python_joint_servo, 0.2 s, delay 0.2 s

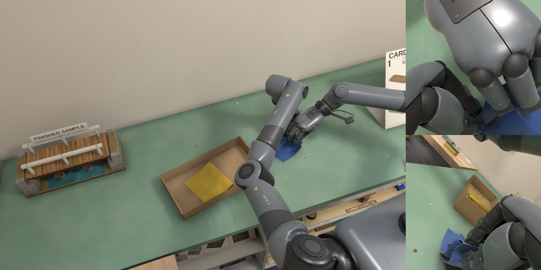R joints 59 67 -60 102 134 -52 -72, 535 -86 54, 6 34 -94, -13 93 33, 1, tips 16 37 123, 24 54 125, 6 56 124, -13 52 122. L joints 71 11 -47 63 69 -88 -24, 610 -75 52, -9 32 -94, -14 93 33, 0, tips 16 -35 125, 24 -50 125, 6 -51 126, -13 -48 121. Torso joints 610. Camera -50 464 1027, 60 -19 -77, -38 -92 -7
right.servo_j([1.028, 1.174, -1.048, 1.788, 2.330, -0.907, -1.255])
right.gripper.move(0.001)
right.move_thumb(0.016, 0.037, 0.123)
right.move_index(0.024, 0.054, 0.125)
right.move_middle(0.006, 0.056, 0.124)
right.move_ring(-0.013, 0.052, 0.122)
left.servo_j([1.234, 0.193, -0.825, 1.103, 1.198, -1.530, -0.427])
left.gripper.move(0.000)
left.move_thumb(0.016, -0.035, 0.125)
left.move_index(0.024, -0.050, 0.125)
left.move_middle(0.006, -0.051, 0.126)
left.move_ring(-0.013, -0.048, 0.121)
torso.move(0.610)

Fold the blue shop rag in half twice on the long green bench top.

right.servo_j([0.976, 1.197, -1.031, 1.744, 2.393, -0.941, -1.361])
right.gripper.move(0.000)
right.move_thumb(0.018, 0.051, 0.118)
right.move_index(0.023, 0.044, 0.121)
right.move_middle(0.006, 0.052, 0.123)
right.move_ring(-0.013, 0.048, 0.120)
left.servo_j([1.283, 0.102, -0.860, 0.964, 1.189, -1.493, -0.450])
left.move_thumb(0.019, -0.056, 0.118)
left.move_index(0.023, -0.039, 0.121)
left.move_middle(0.006, -0.044, 0.122)
